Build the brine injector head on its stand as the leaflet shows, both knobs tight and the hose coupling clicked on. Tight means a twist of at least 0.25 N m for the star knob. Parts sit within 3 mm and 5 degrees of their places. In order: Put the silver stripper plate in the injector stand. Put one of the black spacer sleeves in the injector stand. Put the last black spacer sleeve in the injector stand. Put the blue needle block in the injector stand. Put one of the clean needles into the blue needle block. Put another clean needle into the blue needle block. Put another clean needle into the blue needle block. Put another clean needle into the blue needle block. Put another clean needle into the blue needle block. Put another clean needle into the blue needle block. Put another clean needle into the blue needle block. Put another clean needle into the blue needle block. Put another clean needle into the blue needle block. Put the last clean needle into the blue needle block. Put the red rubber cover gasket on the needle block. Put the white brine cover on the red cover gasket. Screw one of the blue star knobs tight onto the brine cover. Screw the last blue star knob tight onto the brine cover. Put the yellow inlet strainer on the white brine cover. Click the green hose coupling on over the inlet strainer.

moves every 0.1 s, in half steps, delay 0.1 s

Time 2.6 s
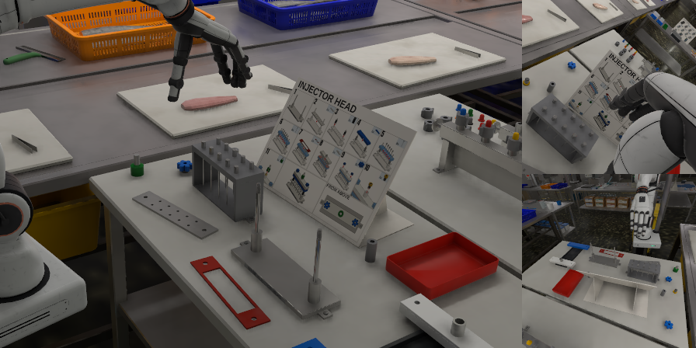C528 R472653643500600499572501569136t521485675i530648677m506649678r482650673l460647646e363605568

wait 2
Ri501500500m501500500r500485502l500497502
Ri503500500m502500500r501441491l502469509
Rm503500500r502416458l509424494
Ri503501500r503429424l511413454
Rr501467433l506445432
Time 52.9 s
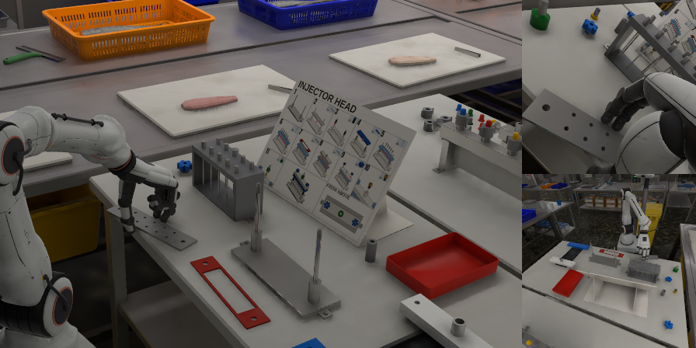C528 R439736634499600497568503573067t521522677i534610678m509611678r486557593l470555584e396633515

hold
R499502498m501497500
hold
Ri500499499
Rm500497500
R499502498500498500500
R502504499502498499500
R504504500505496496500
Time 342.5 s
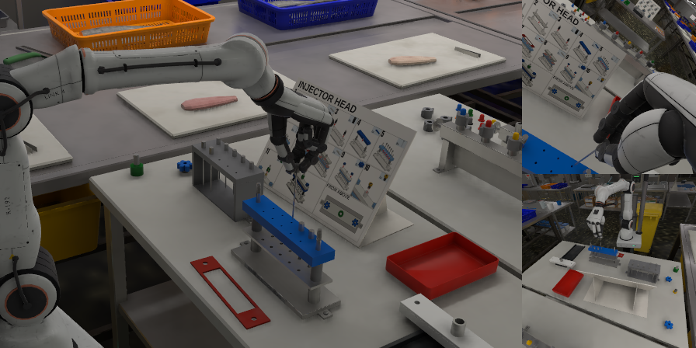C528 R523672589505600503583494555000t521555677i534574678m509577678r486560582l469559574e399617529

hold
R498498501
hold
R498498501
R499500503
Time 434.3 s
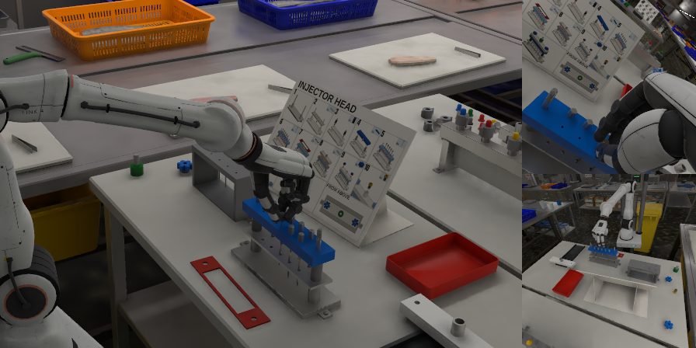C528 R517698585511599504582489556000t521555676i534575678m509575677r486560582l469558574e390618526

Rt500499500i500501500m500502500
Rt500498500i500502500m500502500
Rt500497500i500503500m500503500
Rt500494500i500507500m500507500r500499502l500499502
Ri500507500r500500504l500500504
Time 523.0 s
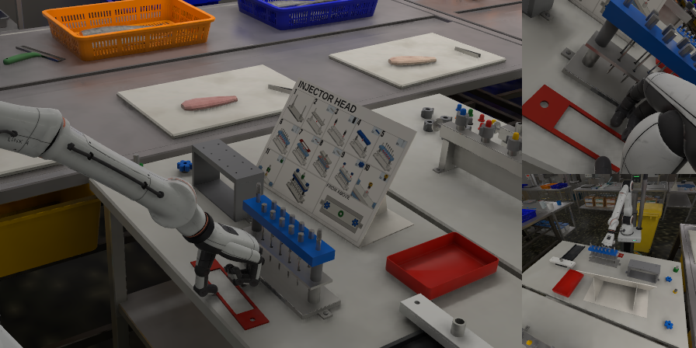C528 R491741574499600499587501549031t523530658i523603659m509562605r486557594l470555585e389618514

R497506499t500500499
R497506499t499500500
Rt501500500
hold
Ri500501501
Ri500498498
Ri501496498
hold
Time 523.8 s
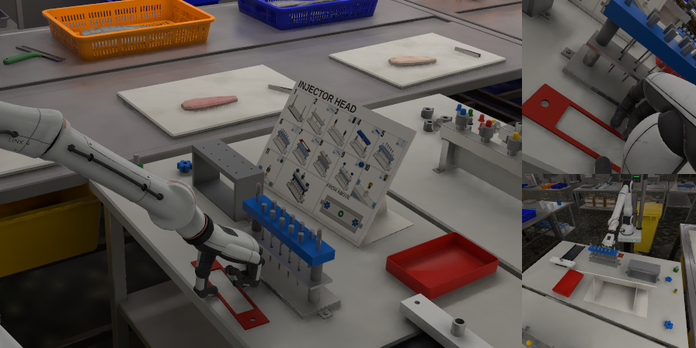C528 R491741574500600499587501549030t523530657i523601658m509562605r486557594l470555585e389618514

Ri500497499
Rt500502500i500500499
Rt500505499i500498499m500500496r500501496l500500497
Rr500500496l501500496
Rt501505497i501496499m500500495r500500496
Rm500500495r500500496l501501496
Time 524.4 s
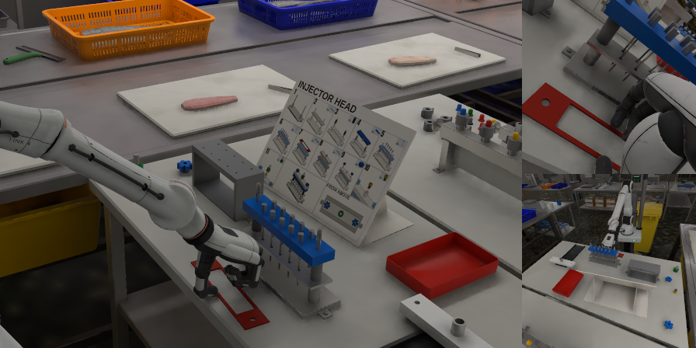C528 R491741574499600499587501549029t523531656i523600657m509562602r486558590l470556582e389618514

Rt501506497r500501496
Rm500500496l500501497
Rt501507498i501495498m500501496r500501497l500501497
Rt501508498i501494498r500501497
R497502499500500500500m500501497r500501497l500501497
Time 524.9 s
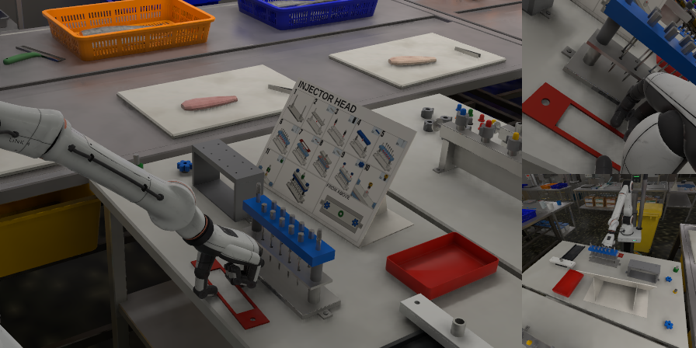C528 R491741574500600499587501549029t523531655i524600656m509562595r486558586l470557577e389618514

hold
Rt501509498i501492498m500501497r500501497l500501498
hold
Rm500500497r499502498l500501498
hold
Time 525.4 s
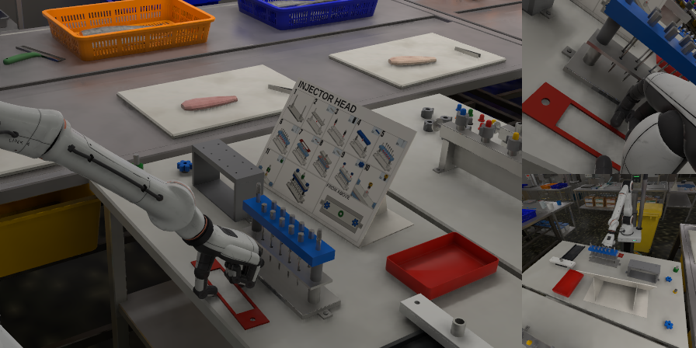C528 R491742574500600499587500549030t523531655i524600656m509564591r486559581l469558574e389618514

hold
R499500498
R499498498r500501499
hold
R500498500
R500496500
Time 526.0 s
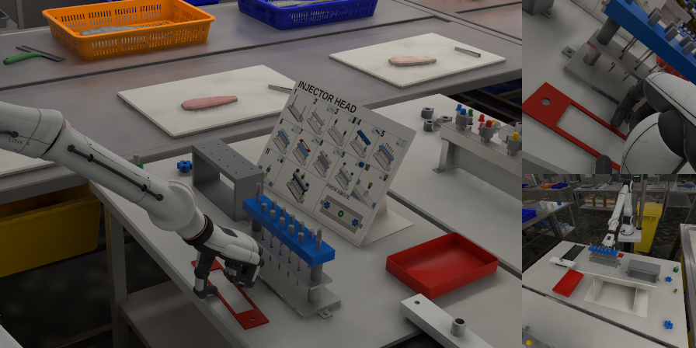C528 R490741574500600499587501549030t523531655i524601657m509563589r486561580l469559572e389618514

hold
R497496499
R499496498
R500496500
R500496500
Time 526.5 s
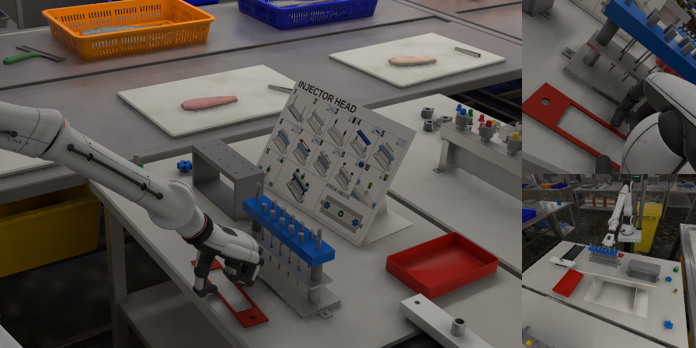C528 R490741574500600499587501549030t523531655i524601657m509563589r486561580l469559572e389618514

hold
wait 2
R499496498
R499494498
R499490498
R500488500
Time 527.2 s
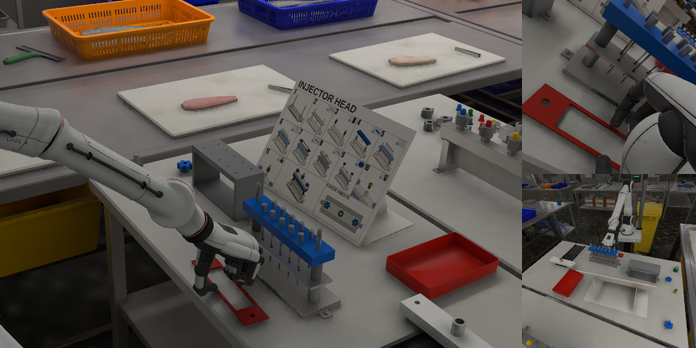C528 R490740574500600499587501549030t523531655i524601657m509563589r486561580l469559572e388618514

R500486500
R500486500
R499486498
R499488498
R499488498
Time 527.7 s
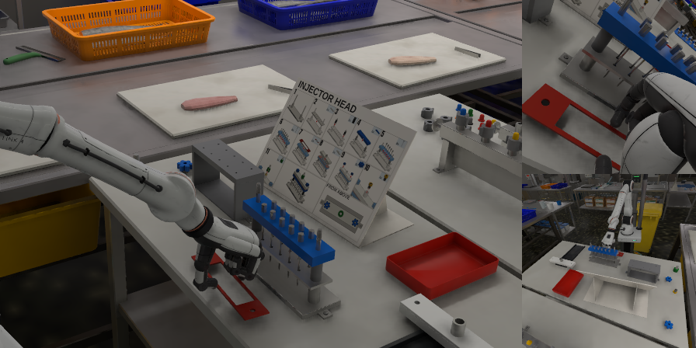C528 R490736574500600499587501549030t523531655i524601657m509563589r486561580l469559572e387618513

R499486498
R499486498
R499488498
R500492500
R500494500
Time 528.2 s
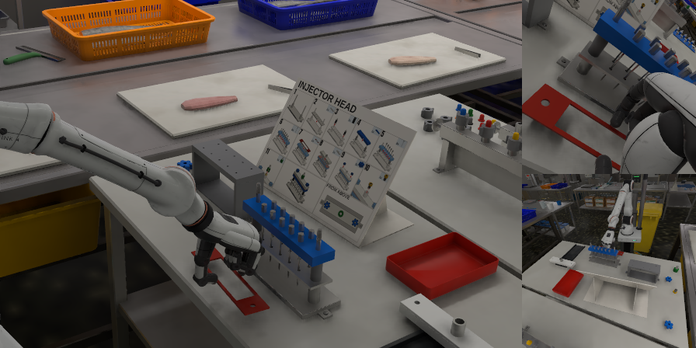C528 R491733573500600499587501549030t523531655i524601657m509563589r486561580l469559572e385618512

R498496501
hold
hold
hold
R499492498
R500484500
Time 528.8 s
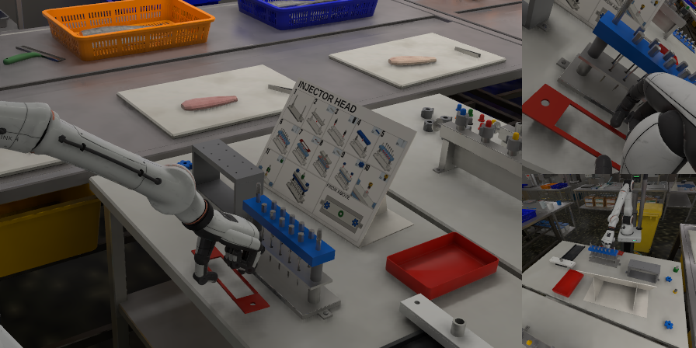C528 R490733574500600499587501549030t523531655i524601657m509563589r486561580l469559572e385618512

R502468499502498499500
R502456499
R502452499500498500500
R502454499501496502500
R502454499
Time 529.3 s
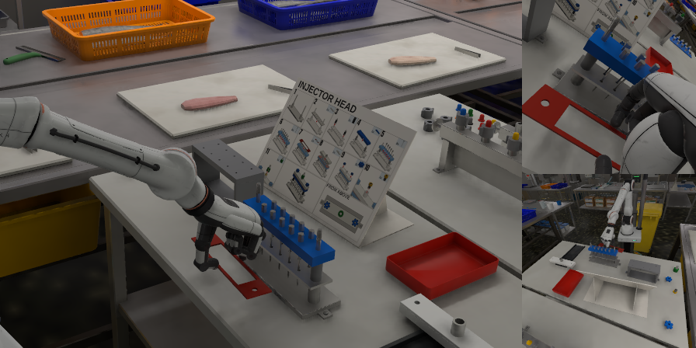C528 R491723574500600500586500550030t523531655i524601657m509563589r486561580l469559572e381617510

R502456499503498501500
R502454499502498499500
R502456499502498499500
R502456499t499508498i501491496m500501500
R500456500501498502500
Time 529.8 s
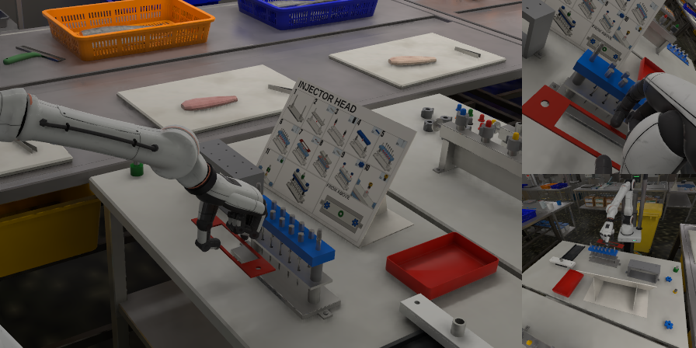C528 R492711574500600502585499552030t523531655i524601657m509563589r486561580l469559572e377617508

R501456502501496502500
R501454502
R502456499503498501500
R504456500
R507462502502496499500
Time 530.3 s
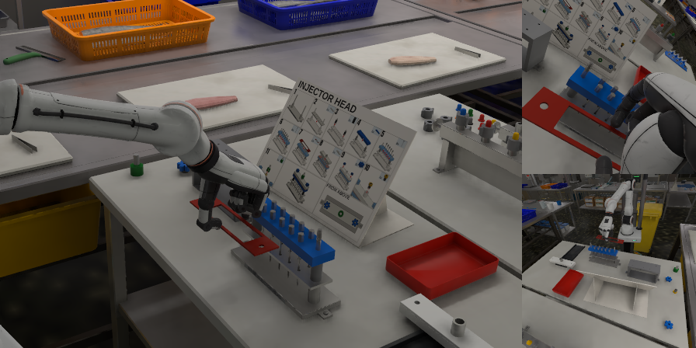C528 R492699574499600503584499554030t522531656i523600656m509564589r486561580l469559572e375617507

R510466503
R514472503501498502500
R519476506
R523482509
R526486512
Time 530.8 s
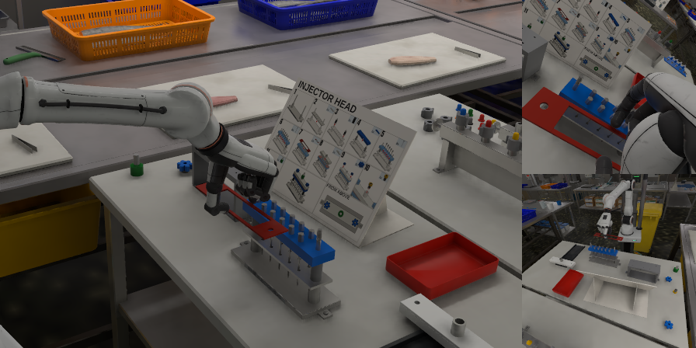C528 R496691576499600503583499556030t522531656i523600656m509564589r486561580l469559572e378617509

R530490512
R535494513
R538496516
R539498517
R539498517
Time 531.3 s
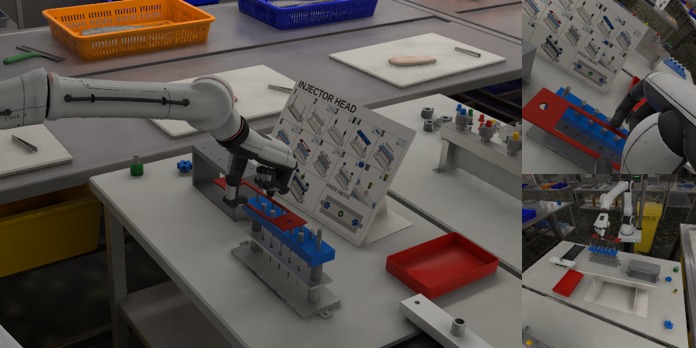C528 R505689580498600503583500556030t522531656i523600656m509564589r486561580l469559572e387618513

R539498517
R539500517
R539502517
R538502516
R534502515
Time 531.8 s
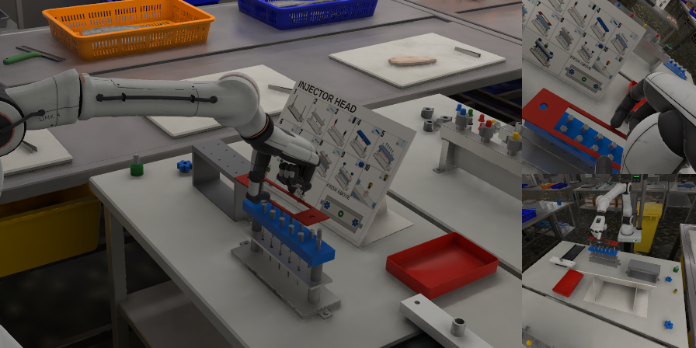C528 R517690585498600503583500556030t522531656i523600656m509564589r486561580l469559572e398620518

R521506509
R505510502
hold
hold
R497498499
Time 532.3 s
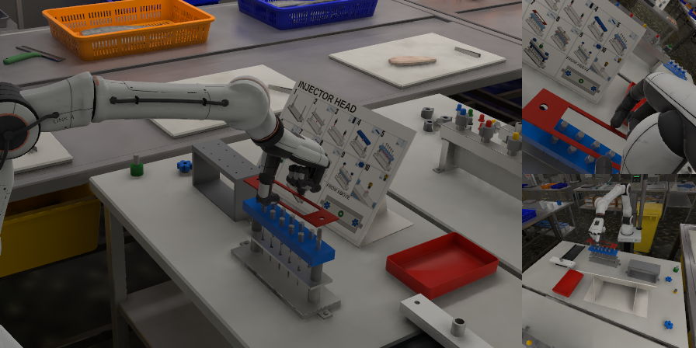C528 R520692587499600503583499556030t522531656i523600656m509564589r486561580l469559572e403622520

R497498499502500499500t501509497i501492497
hold
R499498498
hold
hold
R497500499
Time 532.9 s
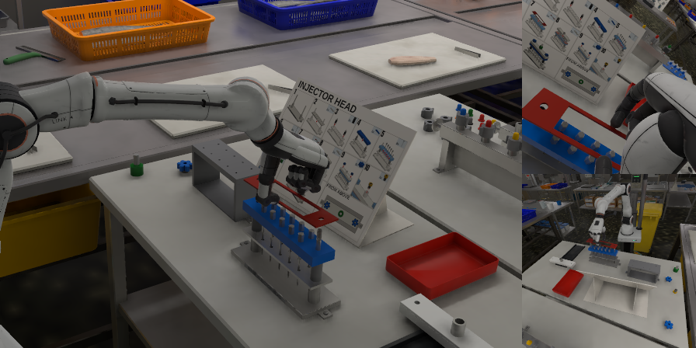C528 R520692587499600504583499556030t523531656i523600656m509564589r486561580l469559572e403622520

R497504499501500502500
R498506501503500503500
R500506500503502503500
R499506498503502503500
R497506499
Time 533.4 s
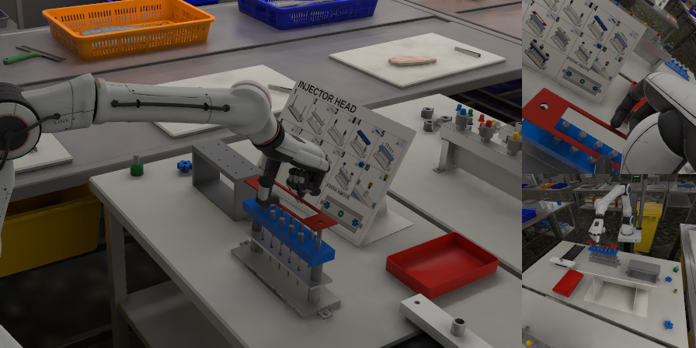C528 R520693587497600506583499555030t523531656i523600656m509564589r486561580l469559572e403622520

R497506499503500501500
R500504500503500501500
hold
R497498499501500502500
hold
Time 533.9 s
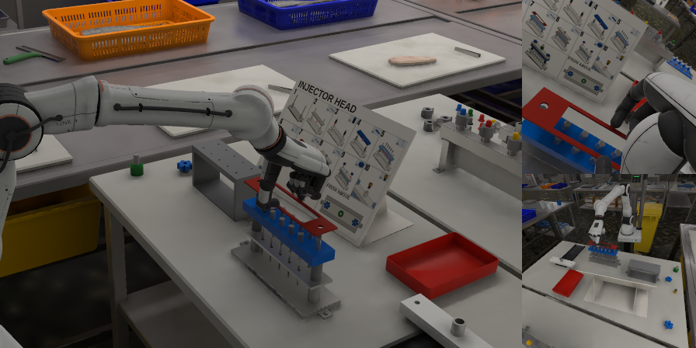C528 R520695588495600508583500555030t523531656i523600656m509564589r486561580l469559572e404622520

hold
R499498498
hold
R499502498
R497504499
R497506499
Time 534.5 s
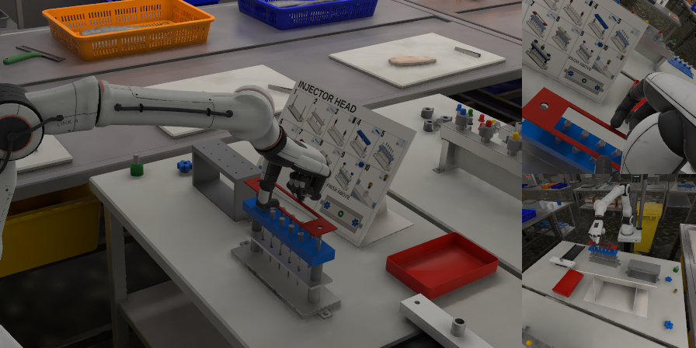C528 R520696588495600508583500555030t523531656i523600656m509564589r486561580l469559572e404622520

R497506499
R497506499
R497504499
R497502499
hold
